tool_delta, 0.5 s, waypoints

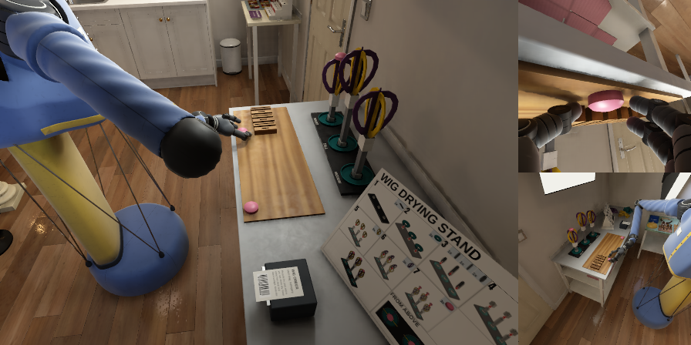R -92 722 1074, 55 56 62, -66 -18 73, 61, tips 0 -42 177, 15 42 178, -15 41 178. Base. Camera 1556, -2 68 74, 100 2 0

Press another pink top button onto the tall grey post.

R503500502500501501478t500512500i500489500m500488500 B500500500
